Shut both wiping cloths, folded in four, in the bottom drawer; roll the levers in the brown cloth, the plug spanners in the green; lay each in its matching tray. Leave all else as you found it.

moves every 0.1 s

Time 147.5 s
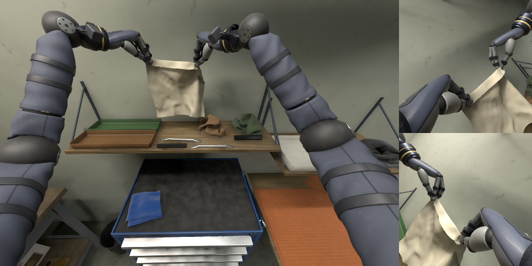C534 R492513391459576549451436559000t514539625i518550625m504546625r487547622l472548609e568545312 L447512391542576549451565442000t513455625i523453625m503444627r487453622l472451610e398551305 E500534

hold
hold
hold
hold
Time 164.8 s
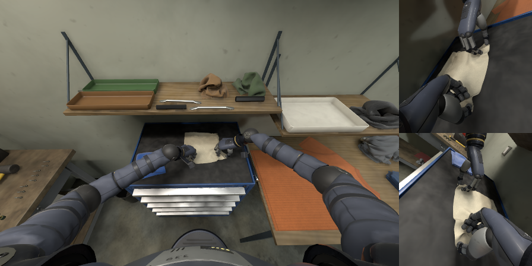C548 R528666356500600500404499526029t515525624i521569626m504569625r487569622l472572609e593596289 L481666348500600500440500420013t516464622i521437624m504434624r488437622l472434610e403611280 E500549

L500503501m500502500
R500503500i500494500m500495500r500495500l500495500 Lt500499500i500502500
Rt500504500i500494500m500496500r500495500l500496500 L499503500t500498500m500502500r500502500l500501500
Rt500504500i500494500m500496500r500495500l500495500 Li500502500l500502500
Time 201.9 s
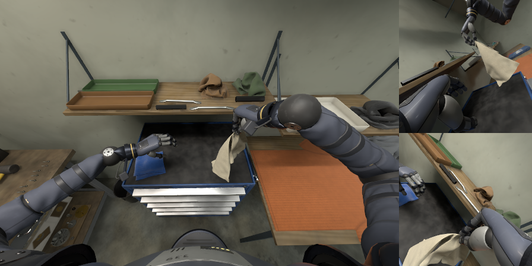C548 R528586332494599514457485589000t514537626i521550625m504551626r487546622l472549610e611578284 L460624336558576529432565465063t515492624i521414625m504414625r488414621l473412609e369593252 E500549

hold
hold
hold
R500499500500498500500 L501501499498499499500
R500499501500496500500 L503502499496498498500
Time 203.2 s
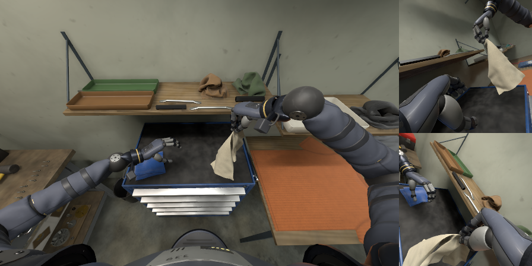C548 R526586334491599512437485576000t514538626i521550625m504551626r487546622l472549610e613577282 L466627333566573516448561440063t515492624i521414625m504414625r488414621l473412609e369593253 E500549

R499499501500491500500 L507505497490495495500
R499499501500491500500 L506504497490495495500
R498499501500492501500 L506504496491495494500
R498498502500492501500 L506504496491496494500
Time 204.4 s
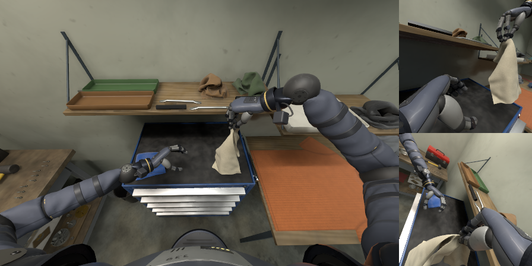C548 R524585336487599507413485546000t514538626i521550625m504551626r487546622l472549610e611577284 L475633328581559503476537410063t515492624i521414625m504414625r488414621l473412609e371594256 E500549

R499499502500491500500 L507504498491496495500
R499499502500492500500 L507504497490496495500
R498499502500492500500 L507504497491495495500
R498499502500491500500 L507505496491495494500
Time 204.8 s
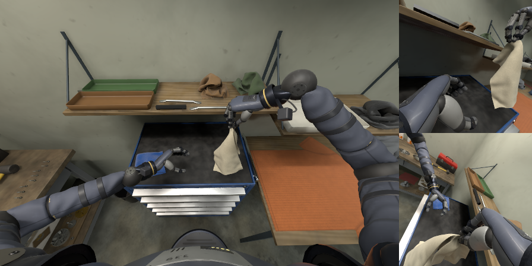C548 R523585337486599505407485535000t514538626i521550625m504551626r487546622l472549610e609578286 L478635326585553501485525404063t515492624i521414625m504414625r488414621l473412609e371595258 E500549

R499499502500491500500 L507506496490495494500
R499499502500492500500 L507506496490496495500
R499499502500492500500 L507505497491496495500
R499499502499492500500 L507504497491495495500e503502504
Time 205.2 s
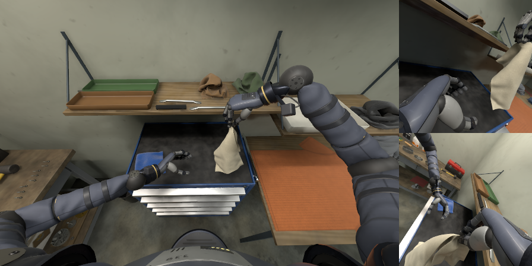C548 R523584338485599504404485523000t514538626i521550625m504550626r487546622l472549610e607578288 L481637325589545499493512401063t515492624i521414625m504414625r488414621l473412609e373597258 E500549

R498499501499492500500 L506504497491495495500e502500505
R498500501500493500500 L506503497492497496500e502501504
R499500501500494500500 L505503497494498497500e502502502
R499500501500496500500 L503502498496498497500e501501502
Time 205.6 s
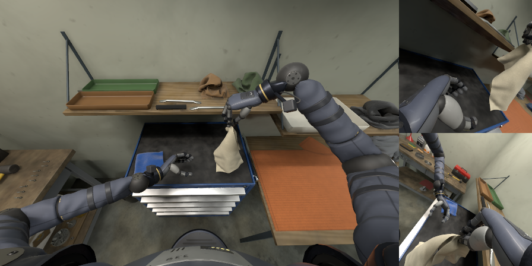C548 R523584338485599502402485513000t513538626i521550625m504550626r487546622l472549610e605578290 L483638324592540499499501400063t515492624i521414625m504414625r488414621l473412609e374597260 E500549

hold
R500500500 L500501499499499500500
hold
L500500500500500500500
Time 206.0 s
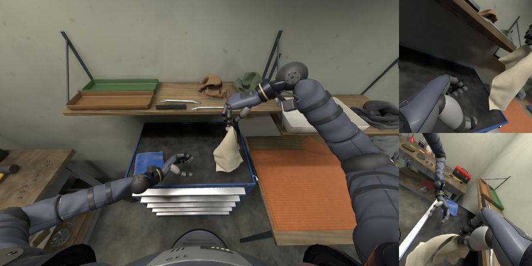C548 R522584339485599502402485512000t513538626i521550625m504550626r487546622l472549610e604578291 L484638324592539500500500400063t515492624i521414625m504414625r488414621l473412609e374597260 E500549

hold
hold
hold
hold
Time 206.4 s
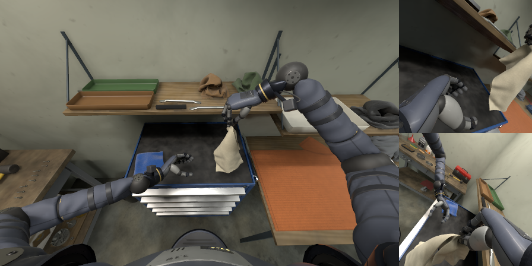C548 R522584339485599502402485512000t513538626i521550625m504550626r487546622l472549610e604578291 L484638324592539500500500400063t515492624i521414625m504414625r488414621l473412609e374597260 E500549

hold
hold
hold
hold
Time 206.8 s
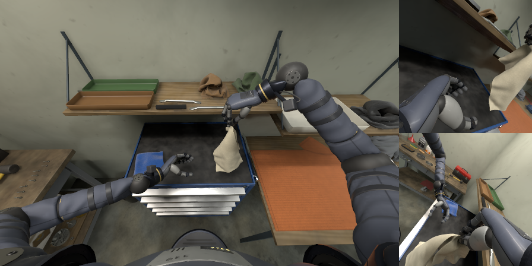C548 R522584339485599502402485512000t513538626i521550625m504550626r487546622l472549610e604578291 L484638324592539500500500400063t515492624i521414625m504414625r488414621l473412609e374597260 E500549

hold
hold
hold
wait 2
L500500499499499499500t500494500i500506500m500505500r500505500l500505500
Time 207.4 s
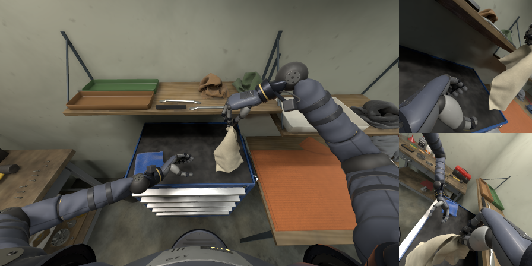C548 R522584339485599502402485512000t513538626i521550625m504550626r487546622l472549610e604578291 L484638324592539500500500400063t515492624i521414625m504414625r488414621l473412609e374597260 E500549

L501500499497498499500
L502500498495497498500t500499500i500501500m499500500
L502500498494496497500t500494500i500503500m500501500
L503501498494495497500t500501500i500501500
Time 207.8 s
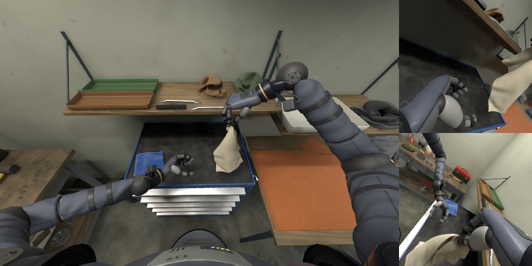C548 R522584339485599502402485512000t513538626i521550625m504550626r487546622l472549610e604578291 L484638323593536502505492400053t515486624i521419625m504418625r488419621l473417609e374597261 E500549

L505501498493495496500t501493500i500505500m500503500
L508502497493494496500t500501500i501500500
L510502497493494496500i500499500m500501500e505503506
L510501498493495496500e506503508
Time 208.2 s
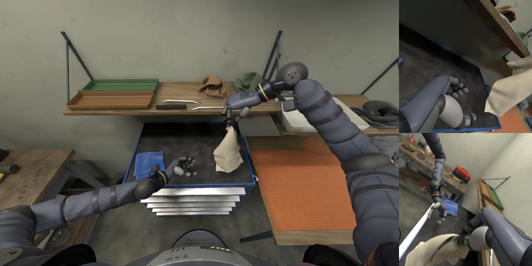C548 R522584339485599502402485512000t513538626i521550625m504550626r487546622l472549610e604578291 L488639322595530506512481403051t515486624i521420625m504420625r488419621l473417609e376599262 E500549

L510501499493495497500e507505506
L512502497492494497500
L513502497493494496500
L514502497493495496500
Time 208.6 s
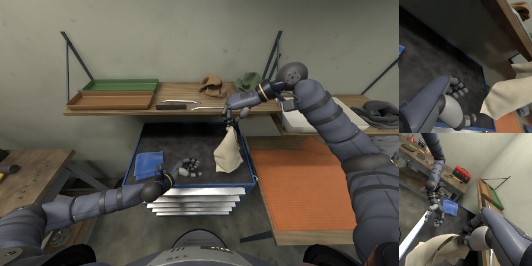C548 R522584339485599502402485512000t513538626i521550625m504550626r487546622l472549610e604578291 L493640321596526511519470406051t515486624i521420625m504420625r488419621l473417609e380602264 E500549

L515502497493495496500
L516502497493494496500
L516503497492494497500
L516503497492495497500
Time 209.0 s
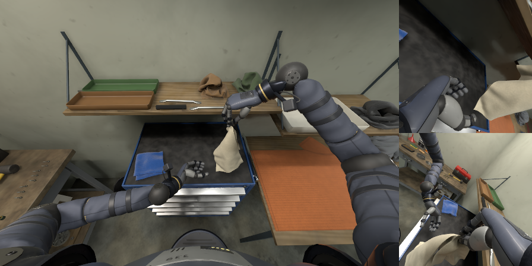C548 R522584339485599502402485512000t513538626i521550625m504550626r487546622l472549610e604578291 L500641320596522516525458412052t515486624i521420625m504420625r488419621l473417609e385607265 E500549

L517503498493495496500
L520504499496496497500
L523504501498498499500
L523505503499499500500
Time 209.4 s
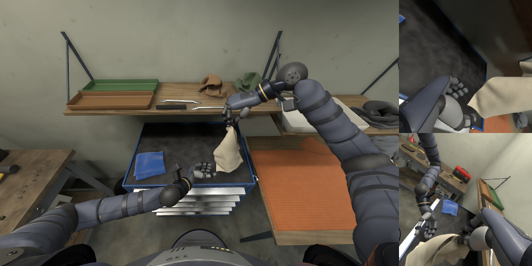C548 R522584339485599502402485512000t513538626i521550625m504550626r487546622l472549610e604578291 L509642321596520520527453416052t515486624i521420625m504420625r488419621l473417609e393613267 E500549

L522504504
L518504504
L513503504
L507501502
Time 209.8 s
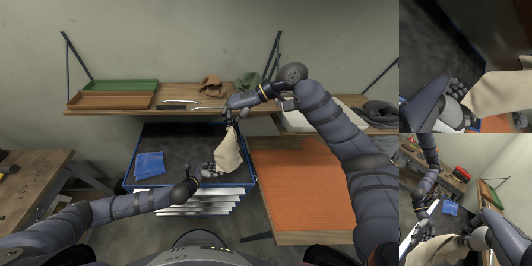C548 R522584339485599502402485512000t513538626i521550625m504550626r487546622l472549610e604578291 L516644322596520520527453416052t515486624i521420625m504420625r488419621l473417609e401616269 E500549

hold
L500500499
hold
Lt500496500i500504500m500504500r500504500l500505500
Lt500495500i500505500m500505500r500505500
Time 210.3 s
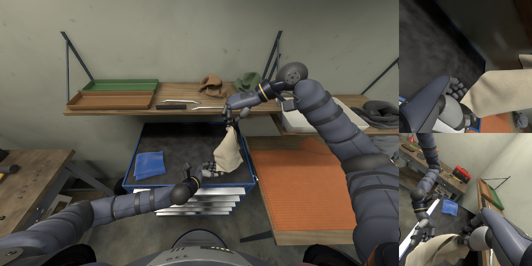C548 R522584339485599502402485512000t513538626i521550625m504550626r487546622l472549610e604578291 L516644322596520520527453416048t515485624i521422625m504422625r488421621l473420609e401616269 E500549

Lm500505500r500505500l500505500
Lt500496500i500504500m500505500r500505500l500505500
Lt500496500i500504500m500505500r500505500l500505500
Lt500496500i500504500m500505500r500505500l500505500
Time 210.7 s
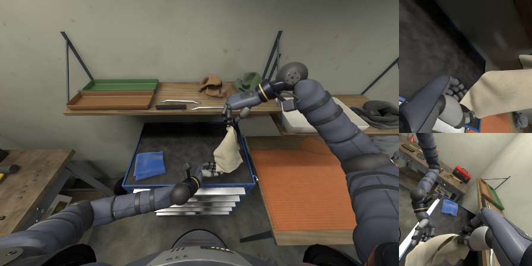C548 R522584339485599502402485512000t513538626i521550625m504550626r487546622l472549610e604578291 L516644322596520520527453416037t515479624i521427625m504428625r488427621l473426609e401616269 E500549

Lt500496500i500504500m500505500r500505500l500505500
Lt500496500i500504500m500505500r500505500l500505500
Lt500496500i500504500m500505500r500505500l500505500
Lt500496500i500504500m500505500r500505500l500505500
